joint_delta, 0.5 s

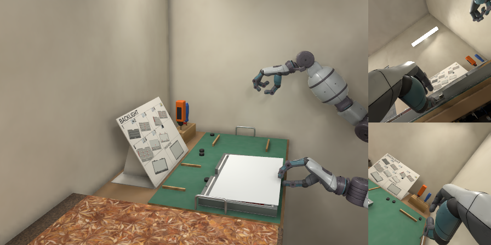R joints 15 36 27 124 48 -78 -2, 586 -482 273, 37 3 -93, 92 8 37, 6, tips 24 39 133, 26 77 136, 9 54 93. L joints -10 19 -42 120 76 45 -82, 443 5 53, 90 -1 -44, -44 0 -90, 18, tips 21 -39 153, 30 -77 154, 6 -77 154. Torso joints 554. Base. Camera 444 1195 599, 30 -91 -28, -95 -31 -1

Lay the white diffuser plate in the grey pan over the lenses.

R500500500501500500500500t500500500i500499500m500500500 L496501498503495503501501t500500500i500499500m500500500 B500500500
